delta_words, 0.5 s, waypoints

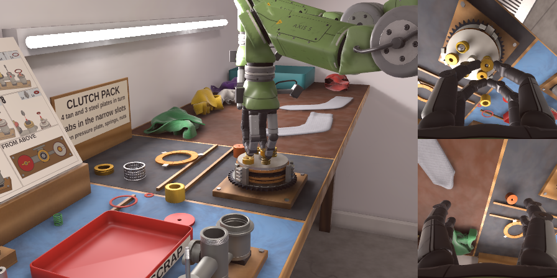R 107 250 1184, -1 100 0, -14 0 -99, 126, tips 18 -74 147, 18 74 147, -18 74 147, -18 -74 147. L 99 290 858, 0 100 0, 14 0 -99, 18, tips 18 16 146, 18 -18 146, -18 -6 142, -18 6 142. Base. Camera 391, 0 29 96, 100 1 0

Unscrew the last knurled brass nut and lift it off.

R right 0 L right 7 up 1 near 11 ccw 43 close 15t501482492i500527488m500514493r500487493 B500500500
